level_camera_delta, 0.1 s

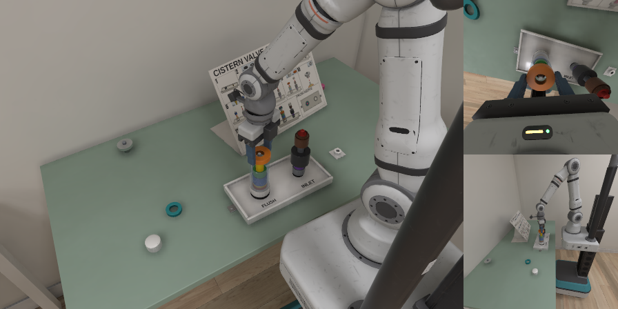R 31 647 653, 0 100 0, 67 0 75, 57. Base. Camera 1627, -5 70 71, 100 7 0

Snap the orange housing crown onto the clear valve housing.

R499503500500500500490 B500500500
